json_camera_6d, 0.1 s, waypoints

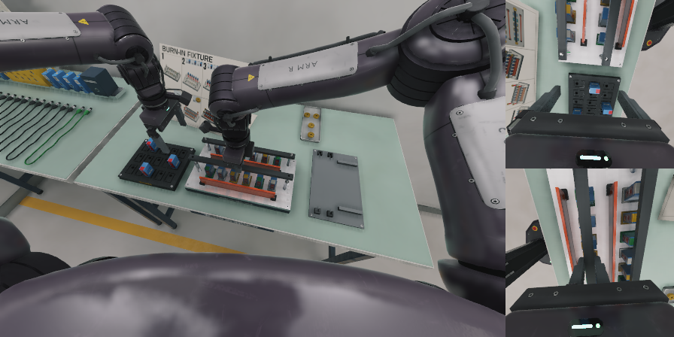R -42 -8 576, 0 54 84, 23 -82 53, 17. L -251 -106 574, 1 55 84, -23 82 -53, 110. Base. Camera 603, 0 -54 -84
{"right": {"position": [-0.042, -0.008, 0.576], "rotation": [-0.973, -0.196, 0.120, 0.230, -0.819, 0.526], "gripper": 0.017}, "left": {"position": [-0.251, -0.106, 0.574], "rotation": [0.974, 0.187, -0.128, -0.227, 0.817, -0.530], "gripper": 0.110}, "base": [0.000, 0.000, 0.000]}

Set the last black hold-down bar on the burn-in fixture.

{"right": {"position": [-0.042, -0.006, 0.578], "rotation": [-0.971, -0.203, 0.124, 0.238, -0.818, 0.524], "gripper": 0.000}, "left": {"position": [-0.250, -0.106, 0.573], "rotation": [0.977, 0.177, -0.120, -0.214, 0.820, -0.531], "gripper": 0.110}, "base": [0.000, 0.000, 0.000]}
